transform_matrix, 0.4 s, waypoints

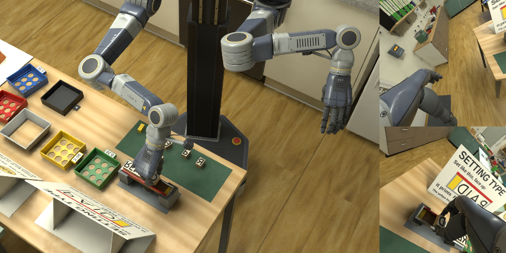R 601 -95 109, -12 5 -99, 90 -42 -13, 14, tips 16 26 124, 15 65 125, 7 44 63, -10 42 56, -22 41 51. L 422 398 300, 0 0 -100, -100 0 0, 96, tips 15 12 123, 21 -106 124, 4 -106 125, -13 -107 122, -28 -104 102. Base. Camera 1327 100 1408, -59 -7 -81, -13 99 1
right matrix: 0.419 0.901 -0.116 0.601 0.908 -0.415 0.052 -0.095 -0.002 -0.127 -0.992 0.109; gripper: 0.014; thumb: 0.016 0.026 0.124; index: 0.015 0.065 0.125; middle: 0.007 0.044 0.063; ring: -0.010 0.042 0.056; little: -0.022 0.041 0.051
left matrix: 0.000 -1.000 -0.003 0.422 -1.000 0.000 0.001 0.398 -0.001 0.003 -1.000 0.300; gripper: 0.096; thumb: 0.015 0.012 0.123; index: 0.021 -0.106 0.124; middle: 0.004 -0.106 0.125; ring: -0.013 -0.107 0.122; little: -0.028 -0.104 0.102
base: 0.000 0.000 0.000

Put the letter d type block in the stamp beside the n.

right matrix: 0.426 0.898 -0.105 0.604 0.905 -0.423 0.052 -0.098 0.002 -0.117 -0.993 0.097; gripper: 0.000; thumb: 0.017 0.041 0.120; index: 0.017 0.052 0.122; ring: -0.010 0.042 0.057; little: -0.021 0.040 0.052
left matrix: 0.000 -1.000 -0.002 0.422 -1.000 0.000 0.002 0.398 -0.002 0.002 -1.000 0.299
